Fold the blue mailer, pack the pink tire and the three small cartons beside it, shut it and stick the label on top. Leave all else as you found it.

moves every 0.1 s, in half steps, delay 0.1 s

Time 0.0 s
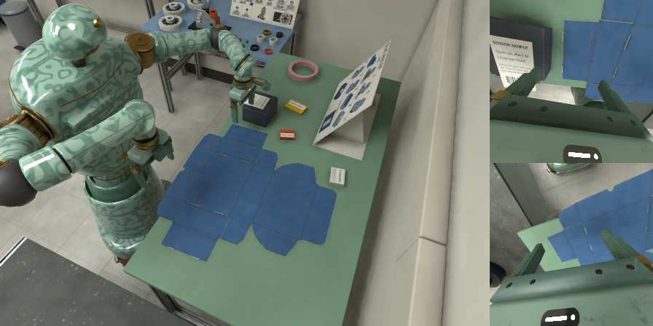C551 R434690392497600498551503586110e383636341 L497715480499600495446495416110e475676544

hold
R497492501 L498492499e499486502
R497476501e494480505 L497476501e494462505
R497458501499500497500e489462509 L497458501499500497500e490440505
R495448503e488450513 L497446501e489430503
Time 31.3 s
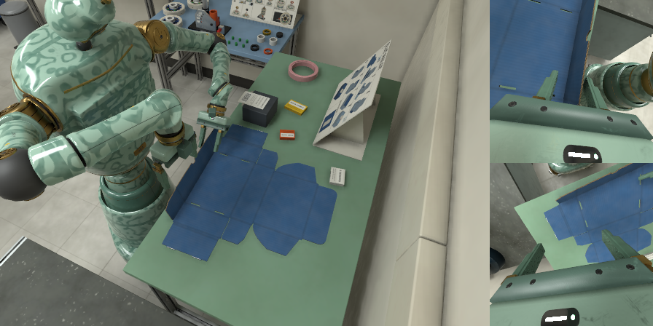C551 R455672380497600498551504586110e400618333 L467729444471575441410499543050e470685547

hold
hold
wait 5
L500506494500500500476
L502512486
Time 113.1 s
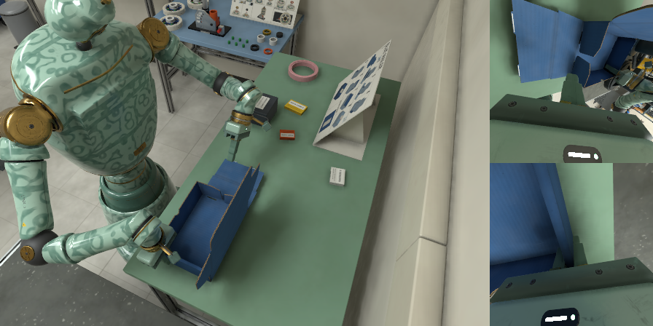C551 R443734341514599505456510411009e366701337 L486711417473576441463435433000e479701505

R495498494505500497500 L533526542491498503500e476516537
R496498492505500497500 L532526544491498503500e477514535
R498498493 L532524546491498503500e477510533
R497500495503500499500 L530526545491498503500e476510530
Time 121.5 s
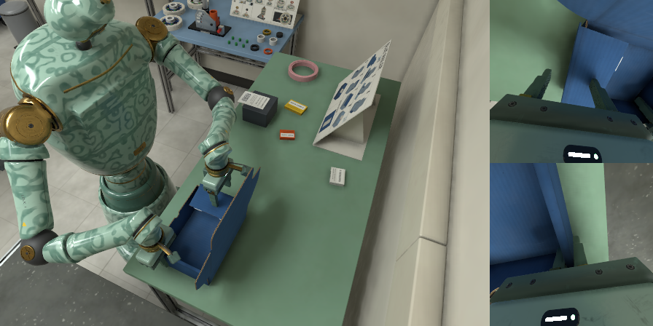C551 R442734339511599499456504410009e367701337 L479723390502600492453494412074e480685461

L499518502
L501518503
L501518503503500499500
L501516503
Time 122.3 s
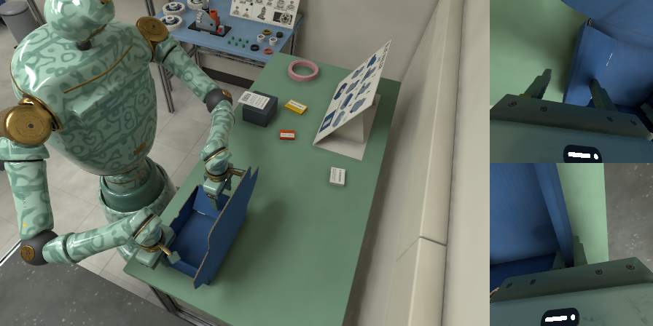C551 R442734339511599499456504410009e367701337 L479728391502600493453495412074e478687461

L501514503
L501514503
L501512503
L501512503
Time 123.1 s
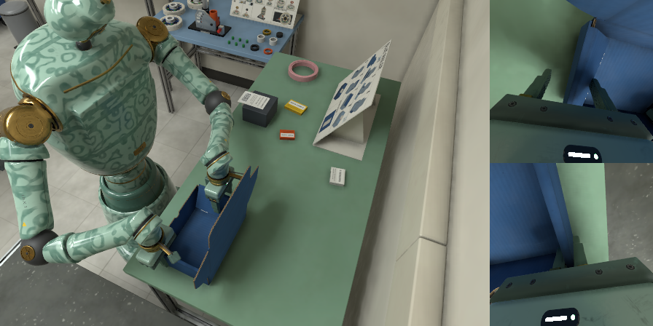C551 R442734339511599499456504410009e367701337 L479733391502600493453495412074e477690462

L499508502
hold
hold
hold
R500498500500500500527 L498506499500500500460
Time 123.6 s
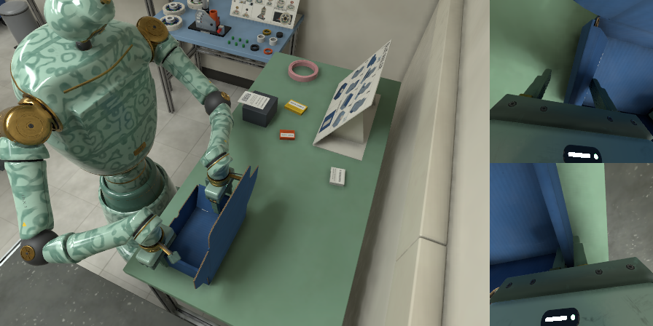C551 R442734339511599499457504410009e367701337 L479735391502600494453496412074e476691462

L496510499500500500460
L496508499500500500460
L498502499501500498465
hold
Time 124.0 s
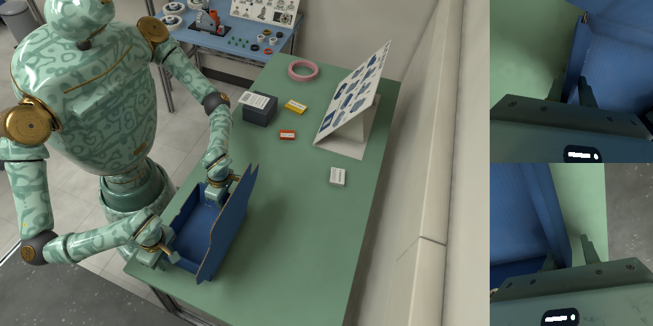C551 R442734339511599499457504410036e367701337 L479736391502600493453495412023e476691462

hold
hold
hold
hold
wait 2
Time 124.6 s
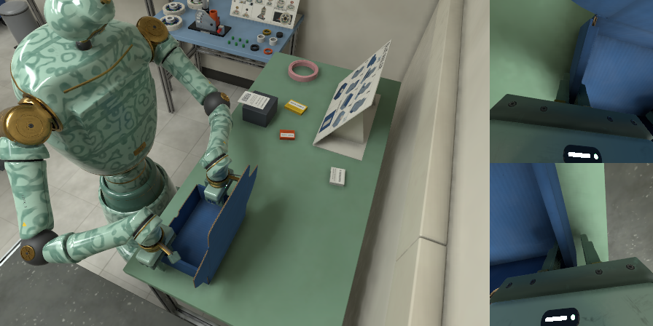C551 R442734339511599499457504410036e367701337 L479736391503600494453496412009e476691462

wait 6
L500502500500500500506
L500504500
L500506500
L500508500
L500510500
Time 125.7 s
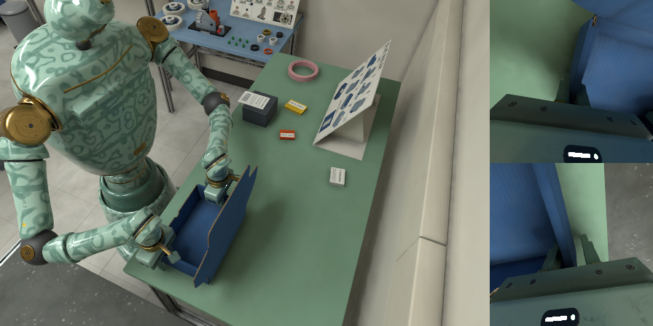C551 R442734339511599499457504410036e367701337 L479736391503600494453496412009e476691462

L498514499
L498516499
L497516501
L499516502
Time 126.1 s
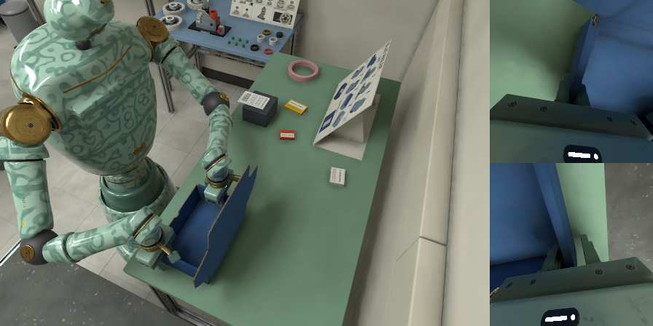C551 R442734339511599499457504410036e367701337 L479736391503600494453496412009e475691461

L499518502
L499520502
L499520502501500503506
L499518502
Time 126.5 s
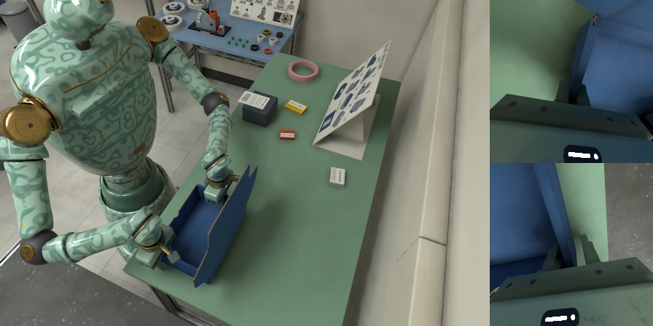C551 R442734339511599499457504410036e367701337 L479737391503600493453496412010e475692462

L499516502
hold
hold
R502494501 L499504502500500500536
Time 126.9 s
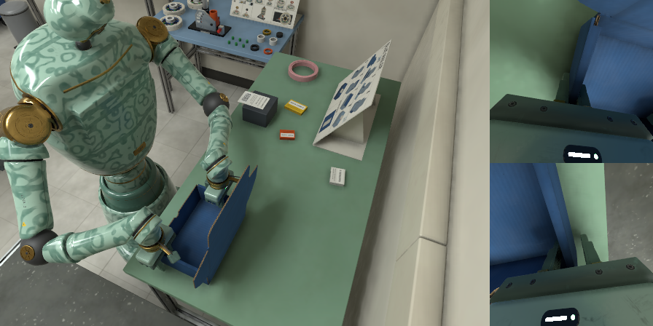C551 R442734339511599499457504410036e367701337 L479738391503600493453495412009e475692462

R502484501 L500490500
R499462502 L498458499
R499440502 L495436503
R502422501 L501422504e523464495
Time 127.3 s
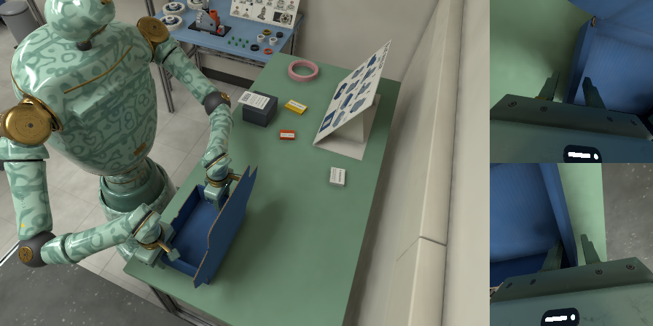C551 R442729339511599499457504410036e367699335 L478733391503600493453495412046e476691462

R500416500500502500500 L506418508502502501500e526456496
R489424488501510503500 L512424529502504501500
R478438476505520506500 L517436552501506503500
R468448469506528506500 L525448567503508505500
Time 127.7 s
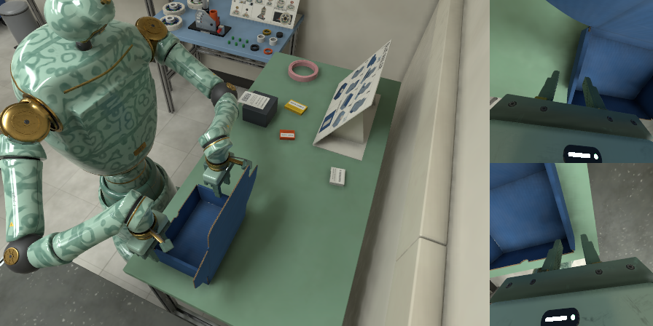C551 R441713337510599498452503412036e370687327 L480717395503600493451495413046e482682463

R459454464506532506500 L529458574505510506500
R456460459504534508500 L532468579503512503500e542464572
R460466460504534508500 L534478580501514503500
R468472467503534505500 L537486583501516503500
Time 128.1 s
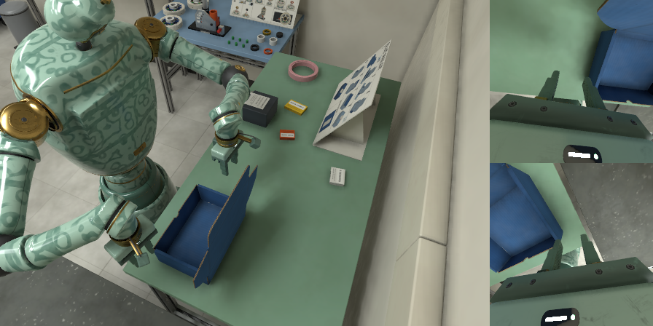C551 R433704329505600500433504426036e363675320 L486709410500600494445495417046e492675476

R474480475501536503500 L538492585502516501500
R477488480502536501500 L536496585502514501500e507502578
R478490483500534500500 L536496585502514501500
R479490485500534500500 L536498585502516501500e504492581
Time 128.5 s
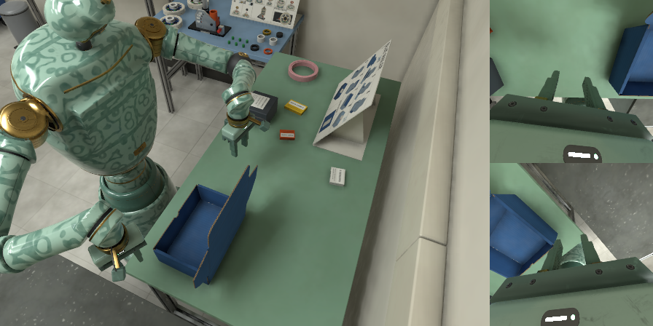C551 R427700323504600501416504446036e358669318 L494707428499600495436495423046e495674493

R481490486500534500500 L536500585502516501500
R481490486500536500500 L536498587502516501500
R483490486500536500500 L536496587502516501500
R481492488500534500500 L538494587500516500500
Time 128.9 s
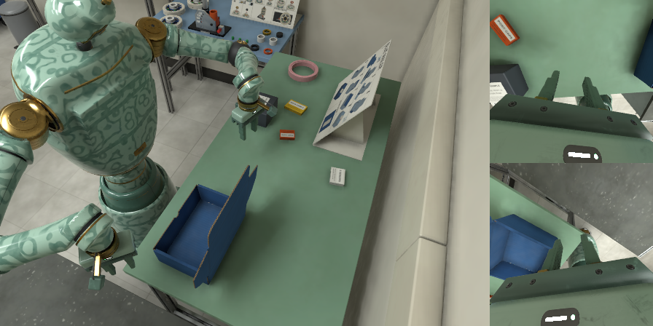C551 R423698320504600499405504469036e353665318 L502707446498600495427495431046e495673510

R481494486499534502500 L540494586500514500500e479500569
R481492486500534500500 L536492585502514501500e478498564
R482492484500536500500 L530494585502514501500e476494564
R480490483500536500500 L523498587502516501500e471494566
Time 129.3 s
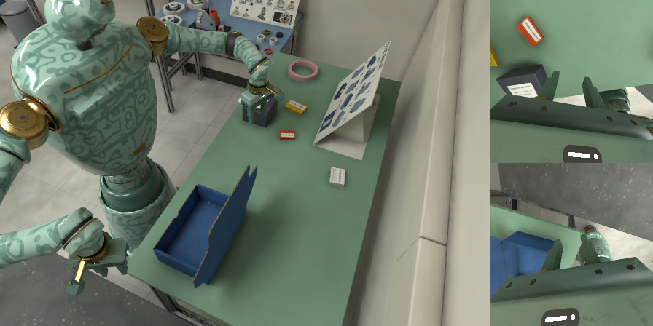C551 R418697317504600498400504494036e349662318 L510706464497600495420495440046e491672526

R480488483500534500500 L519502588501516498500e466494567
R479490485500534500500 L520502590501514498500e463492564
R482492484500536500500 L524502591502514501500
R482490484500534500500 L526502592502514501500
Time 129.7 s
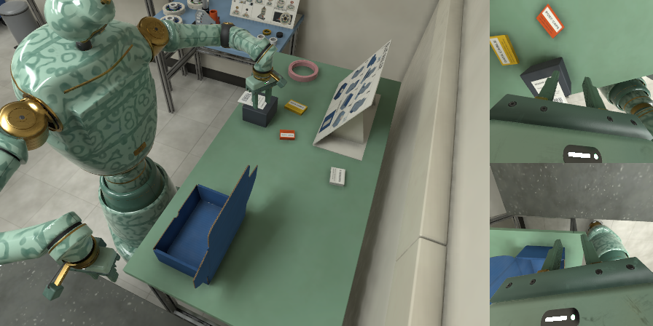C551 R414695314504600497402504520036e344659318 L515706483497600496414495449046e484671540

R481492486500532500500 L524502591500516500500
R485492489500528500500 L524500591500516500500
R490494493500520500500 L524502591500514500500e464472547
R495496496500510500500 L524504591503514499500e463466543
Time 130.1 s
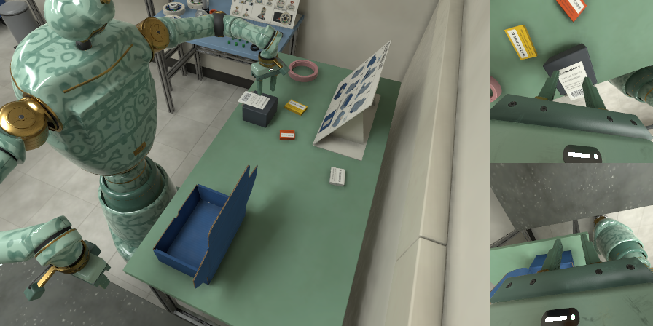C551 R410693311503600497409504541036e341656318 L520706502496600496409495459046e475666552

L523506589503514499500e467454540
L520502584500514500500e471450533
L519502573500514500500e476468522
Re502502501 L519498573501514498500e479506514
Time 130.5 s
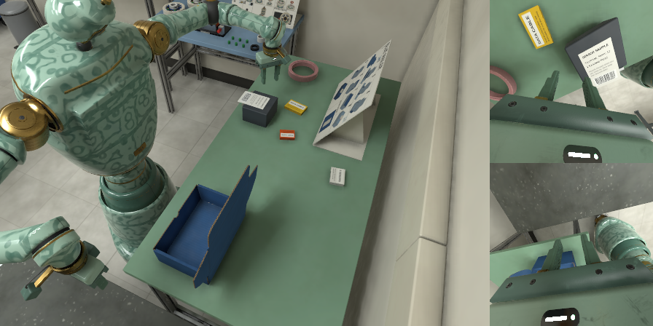C551 R410693311503600497410504544036e340656318 L525707520496600496405495468046e468657560

L514504584502514501500e476548509
L509510591502512501500e473564506
L505510592502514501500
L500512592502514501500
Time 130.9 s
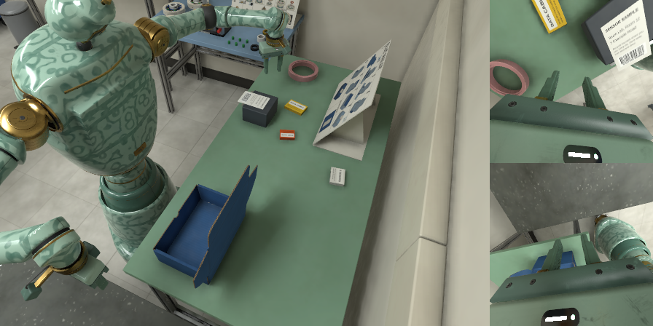C551 R410693311503600497410504544036e340656319 L529708538496600496403495478046e464664562

L503510591502514501500
L507510592502514501500
L508512595502516501500
L508512597503516499500
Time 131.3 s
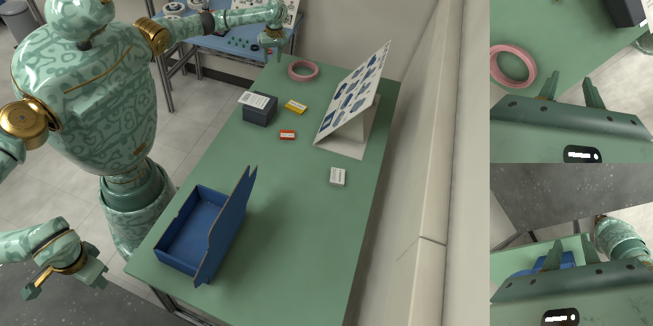C551 R410693311503600497410504543036e340656319 L530710557495600497401495489046e460671562

L508514595503516499500
L507512584503514499500e515510486
L505508564502510501500e516504488
L502506540502506501500
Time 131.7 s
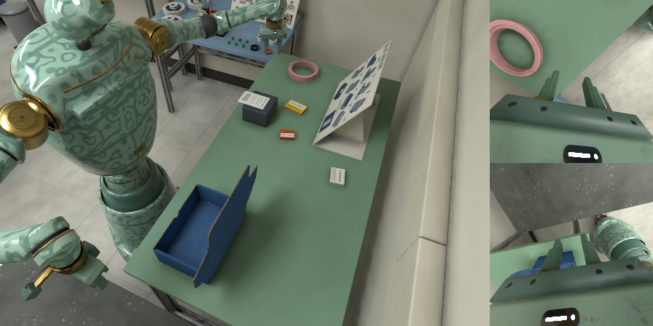C551 R410693311503600497410504543036e340656319 L532712576496600497400496500046e462673561

L503504518
hold
L500498500
hold
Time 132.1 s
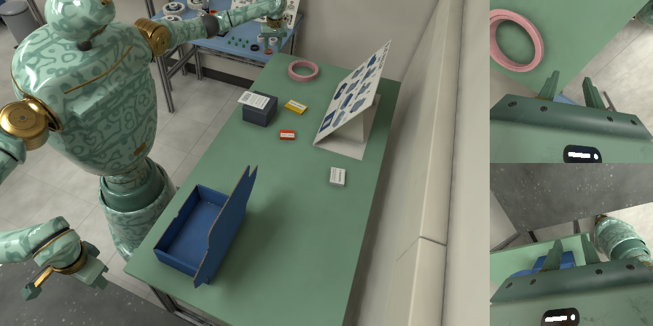C551 R410693311503600497410504543036e340656319 L532713580495600498400495501046e463672560

B501501500
B506503500
B512507499
L503502499 B518511499
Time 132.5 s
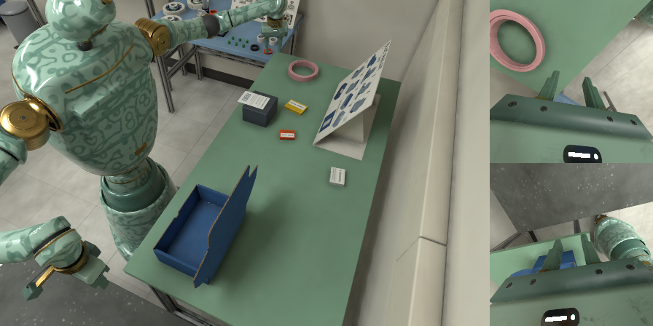C551 R411693311503600497410504543036e341656318 L534713580496600498400496501046e464673560

B523514499
B525515499
B526515499
B525515499
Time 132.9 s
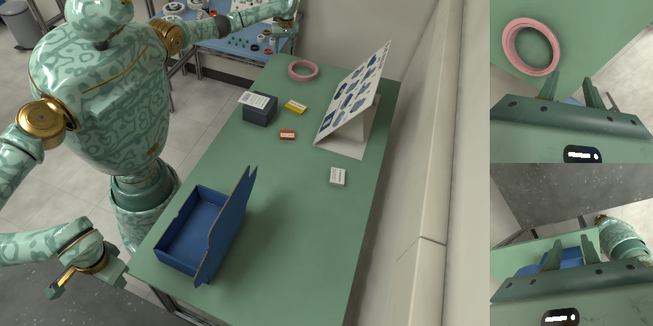C551 R423693311503600497410504544036e351656319 L546713579495600498400495502046e475673560

B522513499
B517510500
B510506500
hold
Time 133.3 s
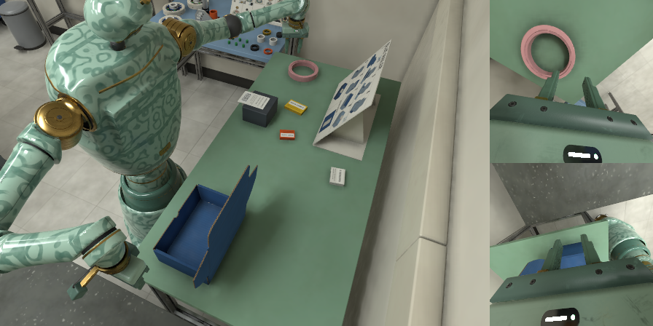C551 R432693311503600497410504544036e362656319 L556713579495600498400495502046e486673559

hold
hold
hold
L500514500
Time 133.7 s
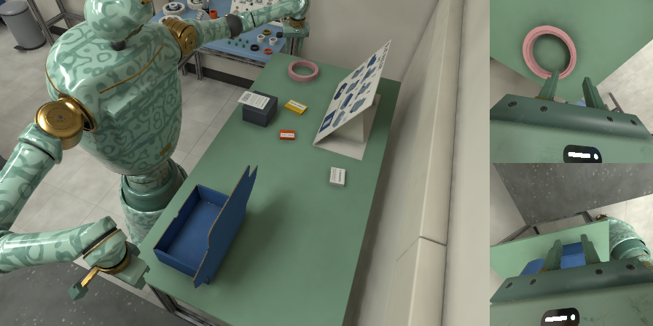C551 R432693311503600497410504544036e363656319 L556713579495600498400495502046e487673559

L497530501
L496552499
L495566494
L495572494
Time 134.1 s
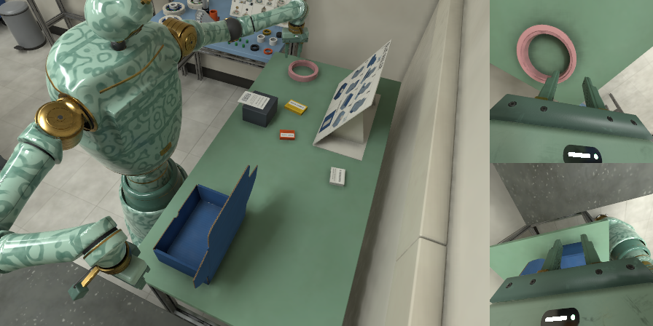C551 R432693311503600497410504544036e363656319 L556721578495600498400495502046e486676558

L496570499500500500500
L498560499
L499550497
L500536500
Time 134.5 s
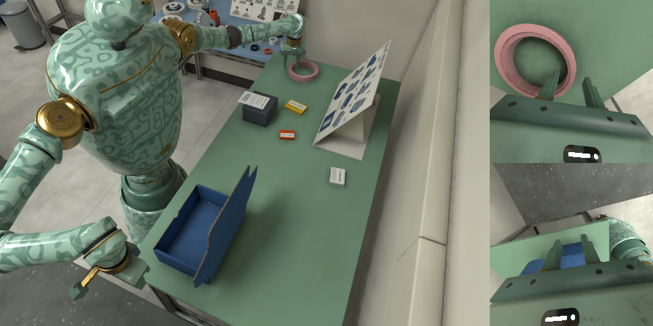C551 R432693311503600497410504544036e363656319 L555735578495600498400495502046e486682556

L500526500
L499512502
L500504500
hold
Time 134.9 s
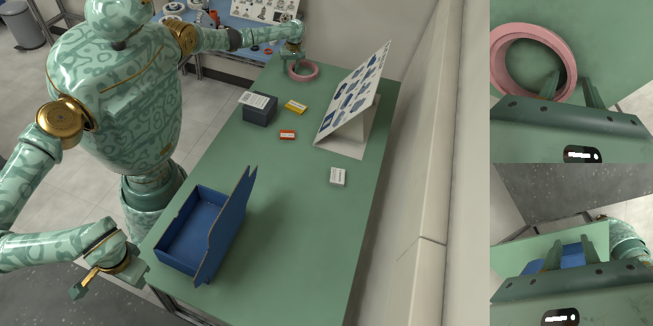C551 R432693311503600497410504544036e363656319 L555740578495600498400495502046e486684554

hold
L500498500500500500492
hold
L499498502500500500492
hold
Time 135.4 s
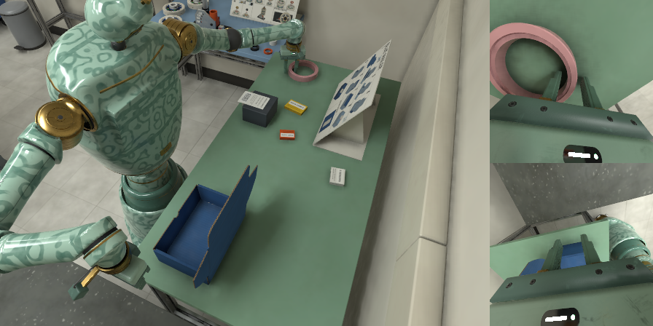C551 R432693311503600497410504544036e363656319 L555740578495600498400495502038e486684554

L500500500500500500492
hold
L498500499500500500492
hold
